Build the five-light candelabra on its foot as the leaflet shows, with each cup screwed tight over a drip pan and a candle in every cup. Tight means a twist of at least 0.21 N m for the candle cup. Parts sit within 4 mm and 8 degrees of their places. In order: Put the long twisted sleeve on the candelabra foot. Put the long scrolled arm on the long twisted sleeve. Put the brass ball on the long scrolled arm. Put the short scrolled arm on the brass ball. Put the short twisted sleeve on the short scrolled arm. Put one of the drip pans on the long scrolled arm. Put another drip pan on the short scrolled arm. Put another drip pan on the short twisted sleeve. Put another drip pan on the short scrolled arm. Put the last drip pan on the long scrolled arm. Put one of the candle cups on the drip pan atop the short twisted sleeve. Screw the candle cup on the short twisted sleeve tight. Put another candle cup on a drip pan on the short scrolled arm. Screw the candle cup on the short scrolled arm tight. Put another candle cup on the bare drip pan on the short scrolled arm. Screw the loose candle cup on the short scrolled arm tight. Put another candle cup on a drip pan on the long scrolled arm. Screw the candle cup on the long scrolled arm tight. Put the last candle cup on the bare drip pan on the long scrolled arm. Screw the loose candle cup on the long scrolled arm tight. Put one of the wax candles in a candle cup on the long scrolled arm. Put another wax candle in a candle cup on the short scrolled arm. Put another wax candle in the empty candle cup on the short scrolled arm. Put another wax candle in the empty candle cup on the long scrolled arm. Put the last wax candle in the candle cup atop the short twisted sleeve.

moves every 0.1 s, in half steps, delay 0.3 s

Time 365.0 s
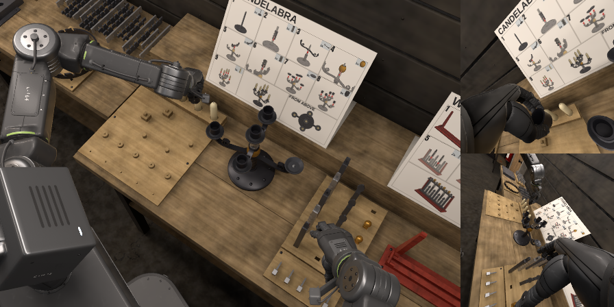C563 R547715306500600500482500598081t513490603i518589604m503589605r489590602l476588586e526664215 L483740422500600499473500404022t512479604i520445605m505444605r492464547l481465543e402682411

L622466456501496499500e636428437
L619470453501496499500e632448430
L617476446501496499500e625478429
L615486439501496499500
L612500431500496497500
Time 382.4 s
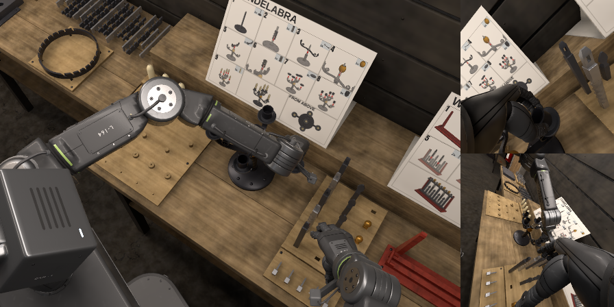C563 R547715306500600500482499598081t513490603i518589604m503589605r489590602l476588586e526665215 L544757381499600500427500431022t514477604i520443605m504443604r492466550l483466545e459686385

L496498499497614497500t501471488r500499499l500499499
L499498499497614497500
L497498500497614497500
L497498500497610497500
L497498500497606497500t502472489m501513495r500499499
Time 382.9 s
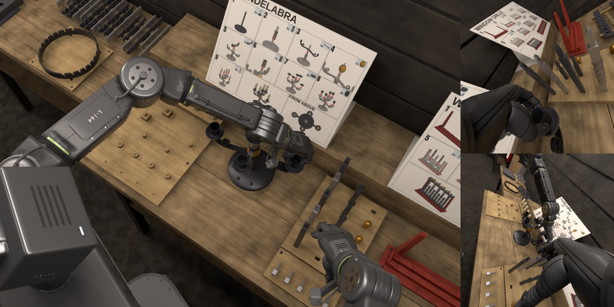C563 R547715306499600500482499598081t513490603i518589604m503589605r489590602l476588586e526665214 L544757381498600501400498506022t513477604i520443605m504443604r491466548l482465543e451693394

L497500497497590497500t501481494i499510498m501509497
Lt500495499i500502500m500502500r500501500
L497498497499510499500t499500500i500499500m499499500r500501501e515492484
L497498500501458501500t499500500i500498500m499498500
L494498500501418501500t499500500i500497500m499497500
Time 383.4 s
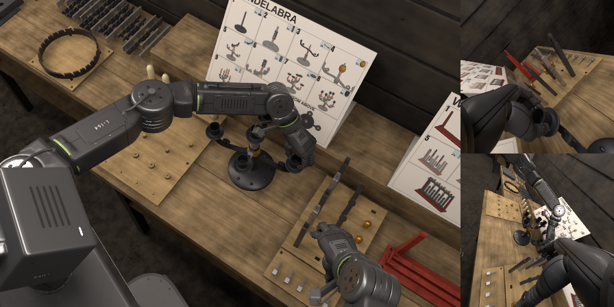C563 R547715306500600500482500598081t513490603i518589604m503589605r489590602l476588586e526665215 L545757381499600500433500574023t514478604i520443605m505443605r492464547l482465543e460704383

L493498499500398500500t500501499i500497500m500497500
L493498496500392497500t500506499i500495500m500495500r500500502l500501501
L496498496498392496500t500505500i500496500m501497500r500501503l501502502
L496498496498392496500i500499500m501498500l500501504e513430488
L497498497499390499500l500501503
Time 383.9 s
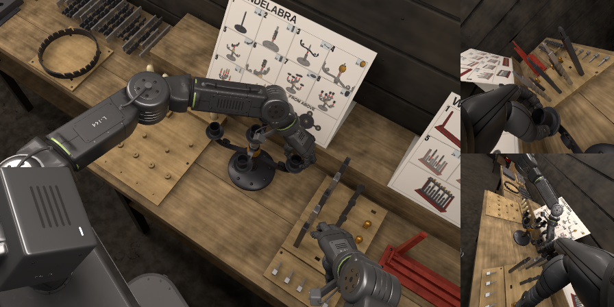C563 R547715306499600500482500598081t513490603i518589604m503589605r489590602l476588586e526665215 L545757381498600501408498539029t513481604i520439605m504440605r492465548l482465543e452695393

L499498499500384497500t500499500r500500502e533480465
L499496501501378499500l500500501
L499496501503374497500r500500502l500500501
L499496501504374498500t500495500i500504500m501504500r500500503l500500503
L499498499503374500500
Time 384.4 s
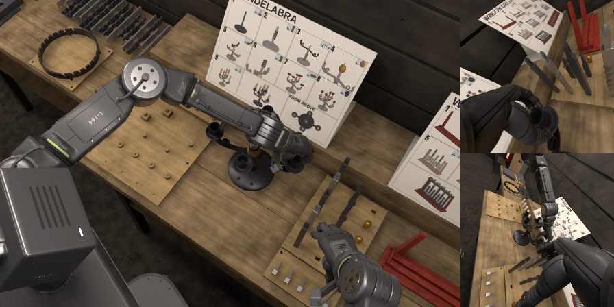C563 R547715306499600500482500598081t513490603i518589604m503589605r489590602l476588586e526664215 L544758381499600499409498458036t513485604i520437605m505437605r492466552l482467547e456685388

L497498497501394501500i500504500m500504500
L494500498501434501500t500501500i500504500m500504500
L493500499501490501500i500504500m500504500e504522496
L493500499500550500500t500497500i500501500m500501500
L494500500499594501500t501483496i499506498m499506498r500500499l501500499
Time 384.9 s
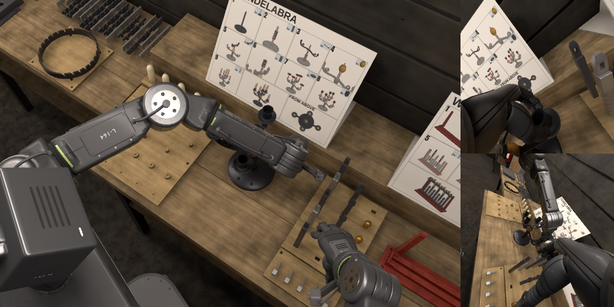C563 R547715306500600500482500598081t513490603i518589604m503589605r489590602l476588586e526664215 L545757381500600500475500403028t513482604i520441605m505441605r492466555l482467550e468690373

L494498500499618501500t502472491i498512496m499511495r500500497l501500498
L496496499500626500500t503470488i498515495m499514494e434492575
L496496499499628499500t502470488i498516495m500515494r500500498l501500498
L496496499496626499500r500500498l500500498
L496496499496622499500i497517494r500500498
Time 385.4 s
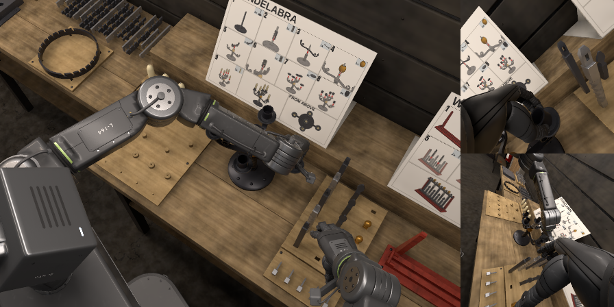C563 R547715306500600500482499598081t513490603i518589604m503589605r489590602l476588586e526664215 L544758381499600501425499434022t514478604i520443605m504444604r492466553l482467548e458690387

L497496500497618497500t502473489i497516495m500514494r500500498l500500498
L497496500498614496500t502475490r500500498
L497496500497614497500t502475491i498515496m500513495r500500498l500499498
L497498500497606497500t502476491r500499498
L497498500496598499500i498514495m500512495
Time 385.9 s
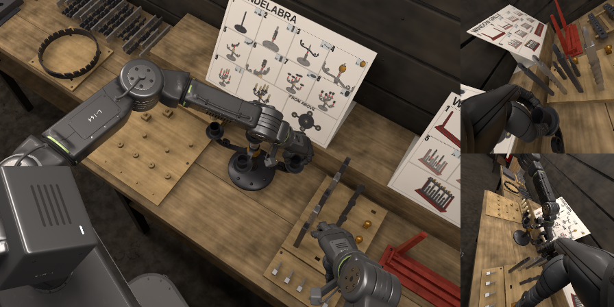C563 R547715306500600500482500598081t513490603i518589604m503589605r489590602l476588586e526664214 L544757381498600501401498511022t513478604i520443605m505444605r492467550l482467546e450697394

L496498499496584499500t500483495i499510497m500508497
Lt499495499i500503499m500502499r500501500
L494498498499512499500t499500500i500499500m500499500r500501501e517496483
L494498500501464501500t499501500m500498500
L494498500501426501500t499501499i499498500m500498500e439476569
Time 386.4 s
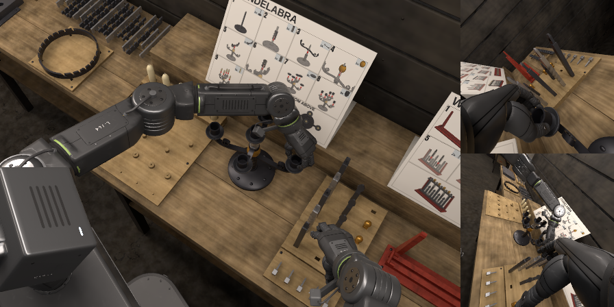C563 R547715306500600500482499598081t513490603i518589604m503589605r489590602l476588586e526664215 L545757381499600500436500577023t514479604i520443605m505444605r492466548l482466544e461705381

L493498499501402499500t499501500i500498500m500497500
L494498498500392497500t500505500i500495500m500494500r500500501l500500501
Re502500504 L496498496498390496500t500505500i500495500r500500502e483422519
L496498496498390496500t500503500i500497500m500497500r500499504l500501504e504430498
L496498496497390497500t499501500
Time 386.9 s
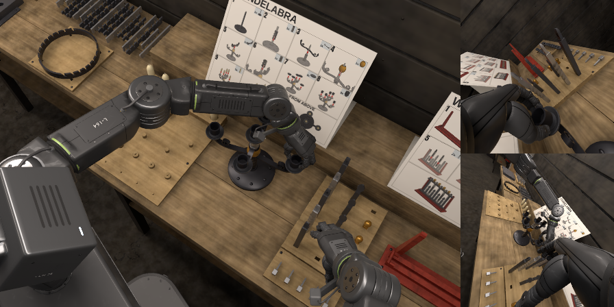C563 R546715306500600500482500598081t513490603i518589604m503589605r489590602l476588586e526664215 L544757382498600502407498535031t513482604i520439605m505439605r492467549l482466544e451698393

L497498497500384497500i500501500m501500500r499500503
L500496500500378497500l500500501
L500496500503374497500r500500502l500500501
L499496501504374498500t500496500i500504500m500503501l500500502
L497496500503374500500t500495500i500506500m500504500e569524414
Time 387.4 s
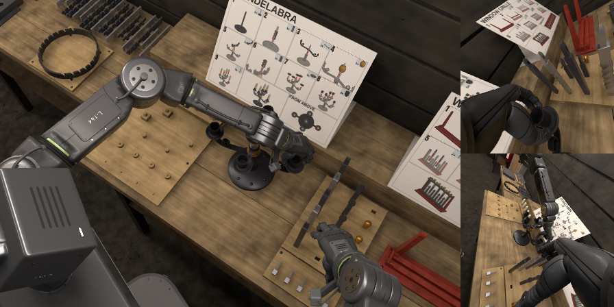C563 R547715306499600500482500598081t513490603i518589604m503589605r489590602l476588586e526665215 L544758381498600499408498461037t513485604i520436605m505436605r492466554l482467548e455687389

L497498497501386501500i500506500m500505500
L496498496501422501500t500501500i500505500m500505500
Lt501498500i500501500m499500500
Lt501488498i499505499m500504499r500500499l501500499
Lt502476493i498511496m500510496r500500497l501500498
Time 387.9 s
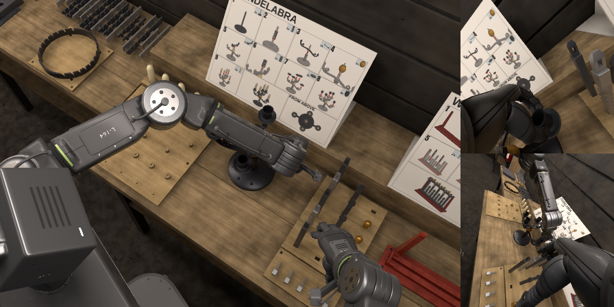C563 R547715306500600500482500598081t513490603i518589604m503589605r489590602l476588586e526664215 L545757381500600500473500404028t512483604i520442606m506441605r492466555l482467550e468691374

Lt503473490i498514495m500512495
L494498500500512500500t503473490i498514495m499512495l501500498
L496498502500550500500t503472489i498515495m499513495r500500498l500500498
L496498502500590500500t503471488i498516494r500500498l500500498e452476569
L494498500499616499500t503472489i498515495r500500498l500500498
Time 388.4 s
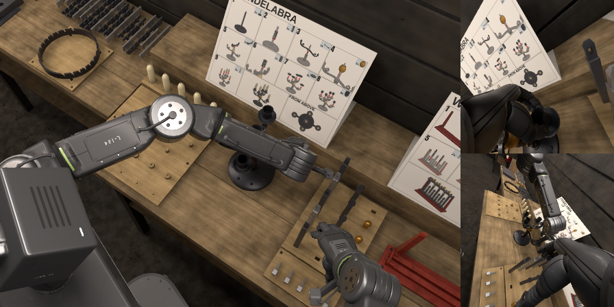C563 R547715306500600500482500598081t513490603i518589604m503589605r489590602l476588586e526664215 L545757381499600500482500402022t513478604i520444605m506443605r492466553l482467548e468692372

L494498500497626500500t502474490m500511496r500500498l500500498e438482576
L496498499497628500500t502475491i498513496r500500498
L496498499497626500500t501477492m500510496r500500498l500499498
L496498499499620499500i498513496r500499498
L496498502497616497500t501478492
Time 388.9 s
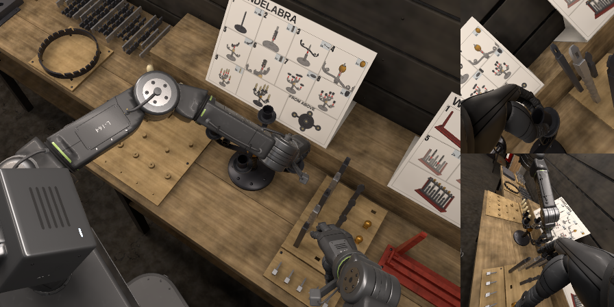C563 R547715306500600500482499598081t513490603i518589604m503589605r489590602l476588586e526664215 L544757381499600500422499437022t514478604i520444605m505443605r492466550l482467545e457687388

L496498502498614496500m500510496l500499499
L496498502497614497500i498512496r499499499
L497498503497610497500t501479492
L497498503497602497500
L497500500497592497500t499482494i499511497m499508497r500499500
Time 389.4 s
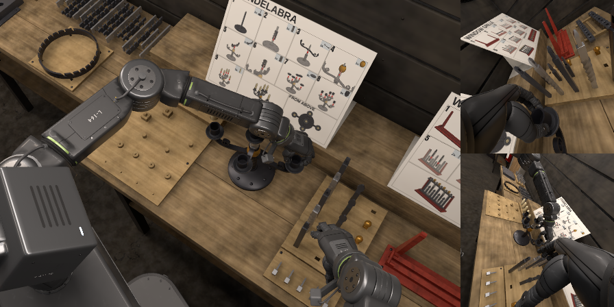C563 R547715306500600500482499598081t513490603i518589604m503589605r489590602l476588586e526664215 L544757381498600501402498521022t513478604i520444605m506443605r492465548l482465543e451697393

L496500499497562497500t499493498i500504499m500503499
L496500499497524497500t499500500i499500500m500499500r500501500e528500469
L494498500499474499500t499501500i499499500m500498500r500501500
L494498500500432500500t499501500i500498500m500498500
L492498501500406500500t499501500i500498500m500497500e440454567
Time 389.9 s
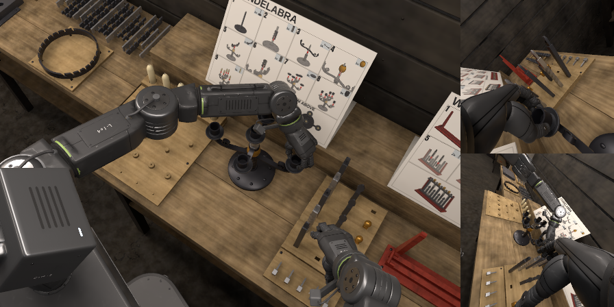C563 R547715306500600500482499598081t513490603i518589604m503589605r489590602l476588586e526664215 L545758381499600500435500576025t515480604i520443605m505443604r492465547l482465543e461704382

L494498498500394497500t500505500i500496500m500495500r500500501l500500501
L494498495498392496500t499505500i500495500l500501503
L494498495498392496500r500501505e504428498
L496496496497392497500i500499500m500499501r500501504l501501504e517450483
L499496499499386499500l500500503
